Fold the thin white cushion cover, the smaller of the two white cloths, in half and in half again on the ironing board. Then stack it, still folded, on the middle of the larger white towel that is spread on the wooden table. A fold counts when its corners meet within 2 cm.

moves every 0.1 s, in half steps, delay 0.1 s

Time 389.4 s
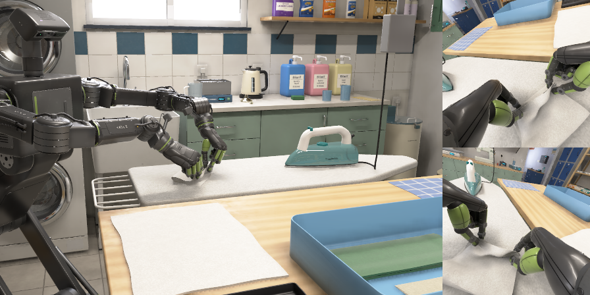C514 R479611594520591536593494464000t516541623i517556624m506545562r490543556l478542551e391564530 L491610616476595480413489549000t514462625i517448626m506455563r490457556l478458551e443565705

R498508498502498502500 L505506497
R498504498 L503502496500498500500
R498500500500500500500
L498498500
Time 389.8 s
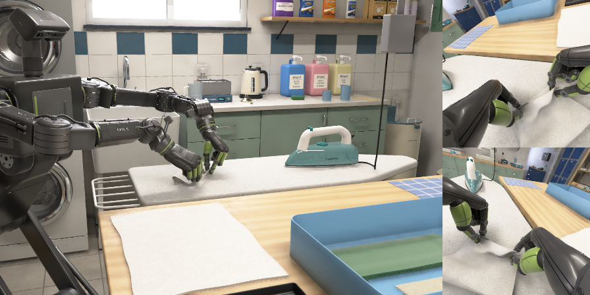C514 R479613593518591537594495465000t516541623i517556624m506545562r490543556l478542551e391565530 L492612616476595479413488547000t514462625i517448626m506455563r490457556l478458551e443565704

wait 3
R496498499
R498500498i502485494
Rt500508497i500492497m500500502r500499502l500499501
R502500498t499493500i499505500m500499507r500498507l501499503
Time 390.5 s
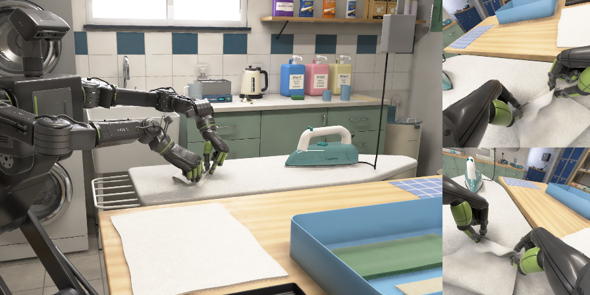C514 R479613593519591537594495465000t516541623i518556624m506545562r490543556l478542551e391566530 L492612616476595479413488547000t514462625i517448626m506455563r490457556l478458551e443565704

R503498496t499483501i498514501m500499510r500498506l501498507
R503498496t499481501i498516501
R503496496m500500505r500500502
R505496497t500494500i499504500r500500502l500500502
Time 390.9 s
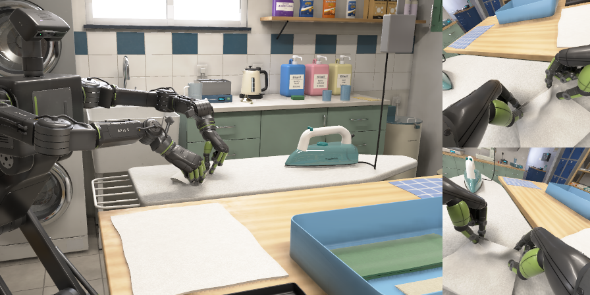C514 R480614593518591537594495465013t515528624i516567625m506544572r490541562l479539557e391566531 L492612616476595479413488547000t514462625i517448626m506455563r490457556l478458551e443565704

R505498497m500500502r500500502l500500502
R502498498r500500502
R502498498r500500502
R503496496
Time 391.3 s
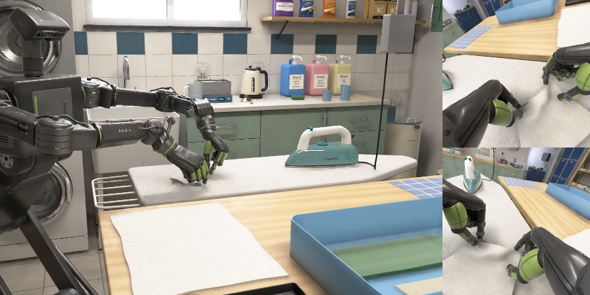C514 R482614592518591537594495465021t515522624i515572625m506544574r490541564l479539559e392566532 L492612616476595479413488547000t514462625i517448626m506455563r490457556l478458551e443565704

R503496496
R503498496
hold
R498498498
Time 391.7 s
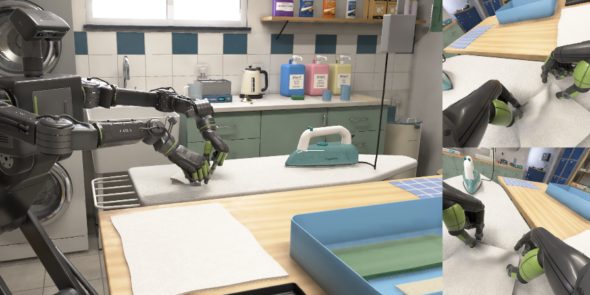C514 R483614592518591537594495465021t515522624i515572625m506544574r490541566l479539560e392566532 L492612616476595479413488547000t514462625i517448626m506455563r490457556l478458551e443565704

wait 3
L498500500
hold
L498500498t501495498i500505498m500501503r500501502l500501501
L501498496t501505500i499493500m500502507r500502505l501502505
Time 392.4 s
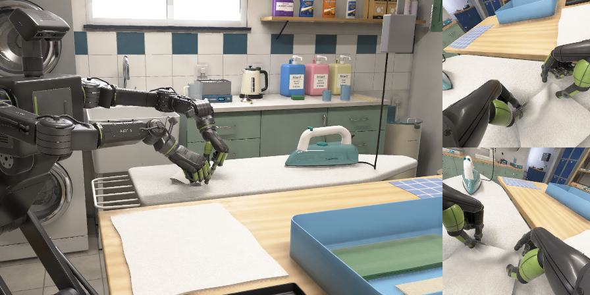C514 R483614592518591537594495465021t515522624i515572625m506544574r490541566l479539560e392566532 L492612616476595479413488547000t514462625i517448626m506455563r490457556l478458551e443565704

L503498494t501513500i498481501m500501507r500504507l501502507
R498496500 L503498494t501514500i499483499m500502506r500502508l501502506
R498494500 L503498494m500500502l500501504
R498490500 L505496497t500504500m500500502
